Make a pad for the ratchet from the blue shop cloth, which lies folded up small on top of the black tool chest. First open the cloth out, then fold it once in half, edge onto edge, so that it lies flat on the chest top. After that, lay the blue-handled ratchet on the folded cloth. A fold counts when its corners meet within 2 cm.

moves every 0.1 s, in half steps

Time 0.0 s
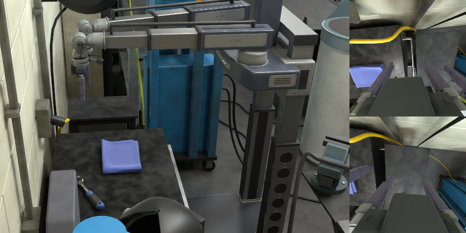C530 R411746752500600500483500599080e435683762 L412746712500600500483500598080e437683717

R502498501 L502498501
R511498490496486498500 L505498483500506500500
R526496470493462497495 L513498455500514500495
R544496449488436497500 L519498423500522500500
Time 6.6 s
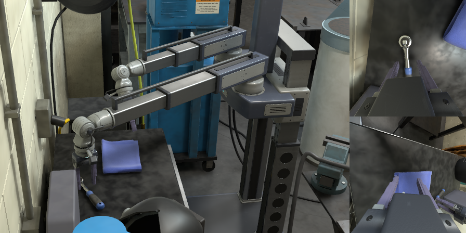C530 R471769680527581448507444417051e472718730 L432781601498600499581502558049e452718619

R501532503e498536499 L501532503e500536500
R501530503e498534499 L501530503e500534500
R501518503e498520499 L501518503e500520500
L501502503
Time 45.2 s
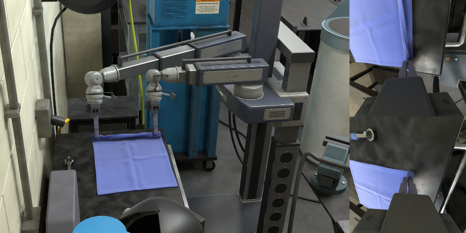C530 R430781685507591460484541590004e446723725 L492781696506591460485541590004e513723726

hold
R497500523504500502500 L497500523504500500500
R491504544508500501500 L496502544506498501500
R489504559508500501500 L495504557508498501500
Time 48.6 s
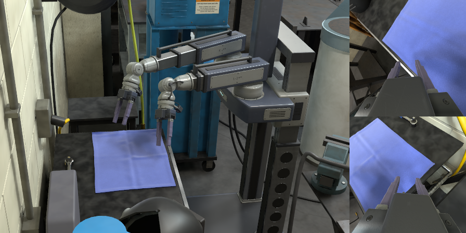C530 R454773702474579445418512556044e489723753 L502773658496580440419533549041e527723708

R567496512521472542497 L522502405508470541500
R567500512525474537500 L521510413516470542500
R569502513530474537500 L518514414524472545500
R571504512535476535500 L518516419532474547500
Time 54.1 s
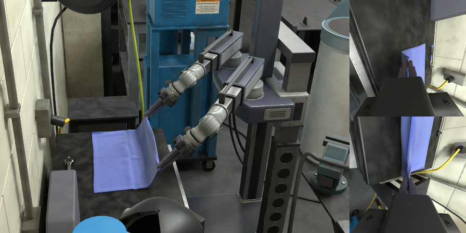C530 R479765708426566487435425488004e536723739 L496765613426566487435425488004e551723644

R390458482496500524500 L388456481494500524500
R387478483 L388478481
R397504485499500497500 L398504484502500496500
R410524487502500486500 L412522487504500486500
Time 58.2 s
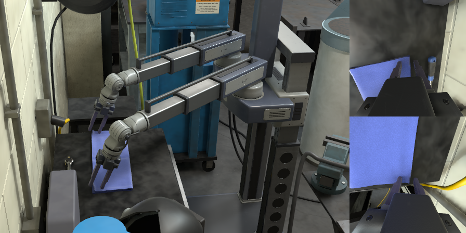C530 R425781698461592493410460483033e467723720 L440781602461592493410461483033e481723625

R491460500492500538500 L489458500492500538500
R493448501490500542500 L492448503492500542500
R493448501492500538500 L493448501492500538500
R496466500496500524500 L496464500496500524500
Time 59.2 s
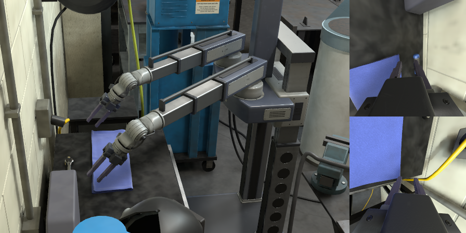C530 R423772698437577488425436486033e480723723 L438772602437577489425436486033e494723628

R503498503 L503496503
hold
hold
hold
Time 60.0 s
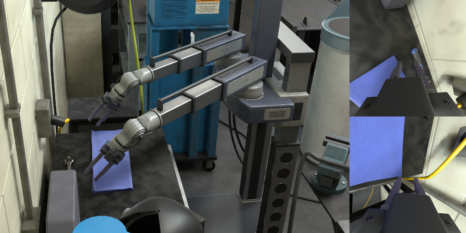C530 R424771700436576488425435486033e481723725 L435771606436576492425440527035e492723629

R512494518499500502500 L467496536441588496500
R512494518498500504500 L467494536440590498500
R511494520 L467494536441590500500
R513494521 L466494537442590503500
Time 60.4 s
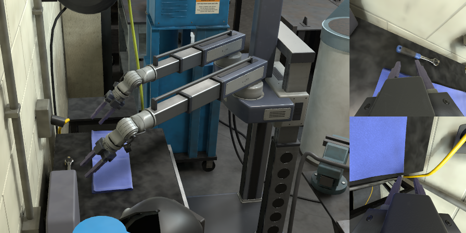C530 R427771703435575488426434486033e484723729 L428771613435576501462466586040e487723630

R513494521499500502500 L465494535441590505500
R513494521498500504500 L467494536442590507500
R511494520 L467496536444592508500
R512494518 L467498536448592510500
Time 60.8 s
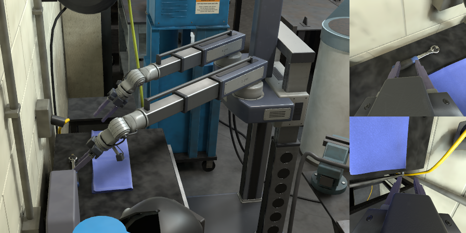C530 R429770707434574487427433487033e488723733 L421771619436575513525504597040e480723629

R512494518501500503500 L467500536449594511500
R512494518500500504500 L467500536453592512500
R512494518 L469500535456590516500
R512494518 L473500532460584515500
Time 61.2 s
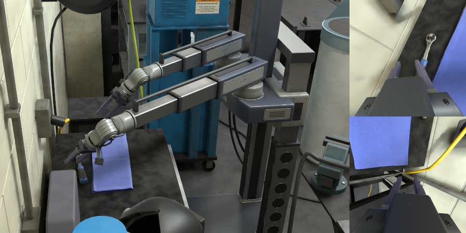C530 R431769710433573487429431487033e491723736 L414772626442576528574536557040e470723626

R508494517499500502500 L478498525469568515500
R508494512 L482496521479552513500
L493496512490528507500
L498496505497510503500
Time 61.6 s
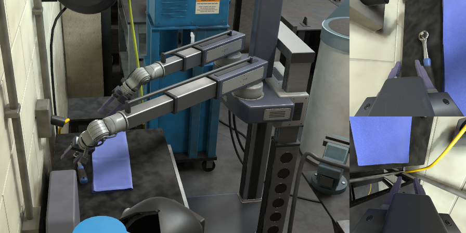C530 R432769712432572487429431487033e493723738 L411772629446576536584546527040e463723624

R501498503 L501496503
hold
hold
L519502526503496493500
L535508550507492484500
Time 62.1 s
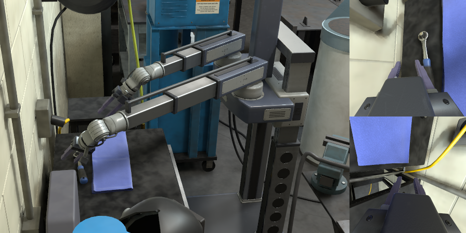C530 R432769712432572487429431487033e493723738 L412772631447577536585545528040e464723625

L542512562510492476500
R500496504 L538518558508494471500
L526528540499498467500
L512534523490502463500
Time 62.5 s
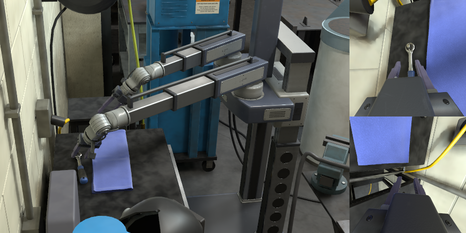C530 R432769712432572487429431487033e493723738 L420776642461584537590527533040e463723634

L503540508478502460500
L499538502471504457500
L499528497471504461500
L498516495476502470460
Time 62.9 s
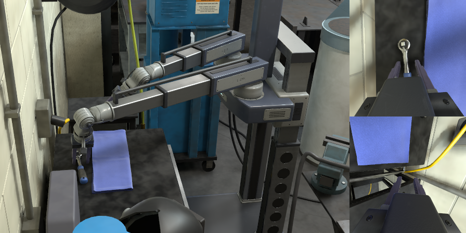C530 R432769712432572487429431487033e493723738 L420784642488597523596505529040e448723642

L499506497486500483500
hold
hold
hold
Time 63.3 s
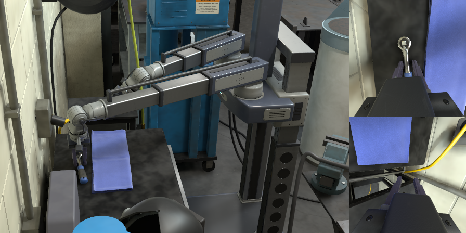C530 R432769712432572487429431487033e493723738 L419785641495599517596500528021e443723645

hold
hold
hold
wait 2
R502492501 L501492503
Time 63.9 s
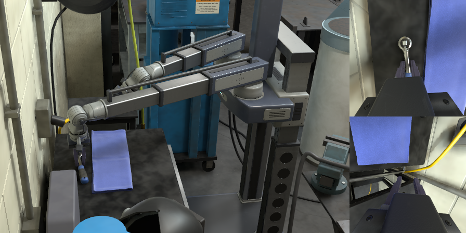C530 R432769712432572487429431487033e493723738 L419785641495598517596500529015e443723645

R502480501e501482498 L501478503e500482500
R501462503e501466498 L501460503e500466500
R501450503e502456501 L503448503e501456498
R503448503e500452500 L504446502e501452498
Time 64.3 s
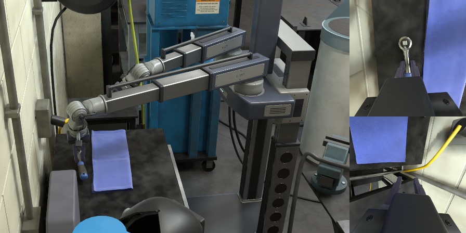C530 R432763712432572487429431487033e493717738 L419779641495598517596500528015e443717645

R503458503e500460500 L502456501e500460500
R501474503e500478500 L501472503e500478500
Re501494498 L501490503
hold
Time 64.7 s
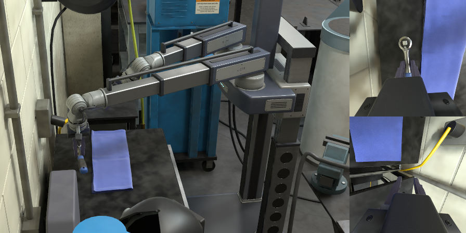C530 R432757712432572487429431487033e492712738 L420774641495598517596500528015e444712645

hold
hold
L538496523500504500500
L575496544500508500500
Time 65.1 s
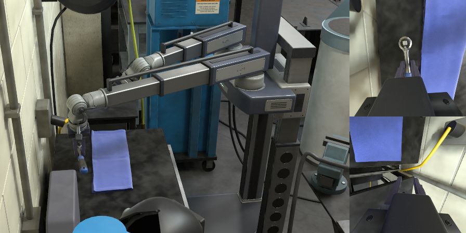C530 R432757712432572487429431487033e493712738 L421774642495598517596500528015e445712646

L598494554500510500500
L598494554500510500500
L597496553500510500500
L588496549500510500500
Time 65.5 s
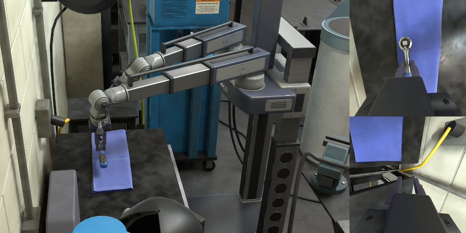C530 R432757712432572487429431487033e493712738 L441774653496598517598500521015e465712657

L557496534
L522496514
hold
hold
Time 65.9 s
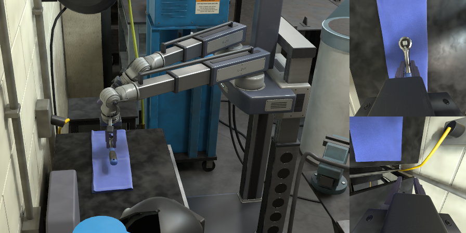C530 R432757712432572487429431487033e493712738 L449774657497598517598500518015e471712661

hold
hold
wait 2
R501502503 L501502503
R501516503e501518498 L501514503e500518500
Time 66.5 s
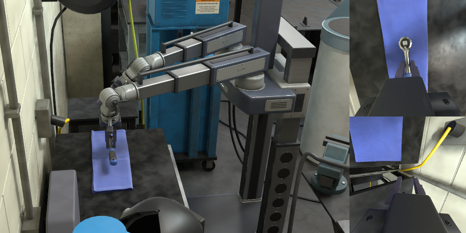C530 R432758712432572487429431487033e493712738 L448774657497598517598500518015e471712660

R501532503e501534498 L501530503e500534500
R501542503e501544498 L499540502e500544500
R501540503e503542499 L499538502e500542500
R501524503e503528499 L501524503e500528500
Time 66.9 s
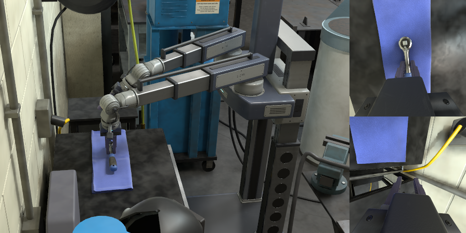C530 R432765712432572487429431487033e492720738 L448782657497598517598500518015e471720660

Re501512498 Le502512501
hold
hold
R502498501
hold
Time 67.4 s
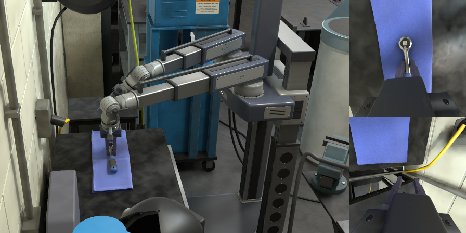C530 R432767712432572487429431487033e493721738 L448783657497598517598500518015e471721660

L501498503500500500521
hold
hold
hold
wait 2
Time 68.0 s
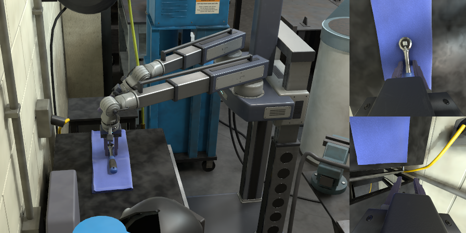C530 R433767712432572487429431487033e493721738 L448783657497598517598500518031e471721660

hold
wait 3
R501496503 L501496503
R501484503e500488500 L501486503e500488500
R501468503e500472500 L501468503e500472500
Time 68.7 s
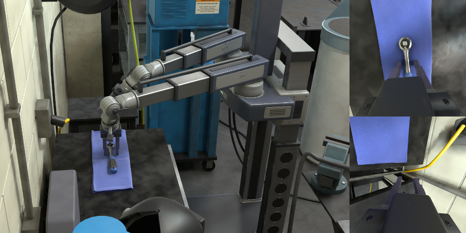C530 R432766712432572487429431487033e493720738 L449782657497598517598500518036e471720660

R501450503e503458499 L500450500e500458500
R501440503e504452500 L502440501e500452496
R501438503e506452501 L501438503e502452496
R499440502e504454500 L501436503e501454498
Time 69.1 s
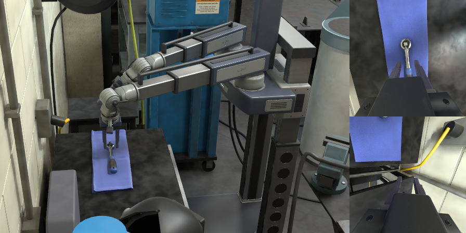C530 R433756712431571487430430487033e493711738 L449773657497598518598500518036e471711660

R499444502e501454498 L499440502e500454500
R499444502e503454499 L502438501e500454500
R501444503e502454501 L501440503e500454500
R501452503e498454499 L501446503e500454504
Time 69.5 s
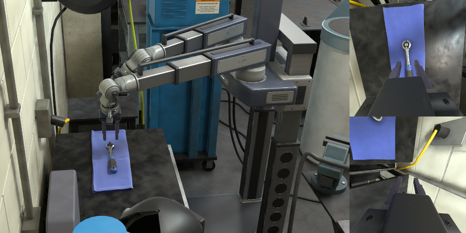C530 R432746712431571487430429487033e493701738 L449763657497598518598500518036e471701660

R501466503e495462498 L501462503e499462506
L501480503
hold
hold
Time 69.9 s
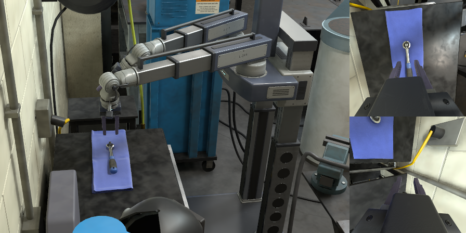C530 R432742712432572487429431487033e493696738 L449758657497598517598500518036e471696660

hold
hold
hold
hold
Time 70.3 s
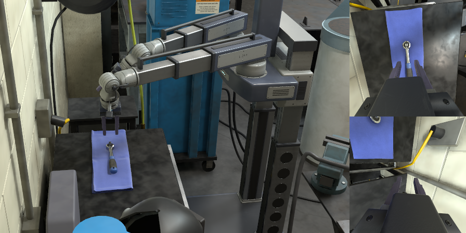C530 R432742712432572487429431487033e493696738 L449758657497598517598500518036e471696660

hold
hold
hold
hold
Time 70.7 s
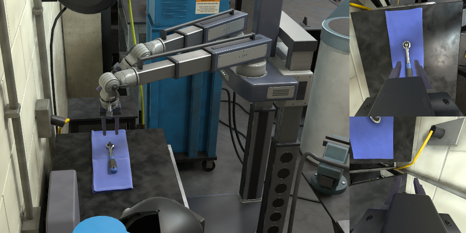C530 R432742712432572487429431487033e493696738 L449758657497598517598500518036e471696660

done
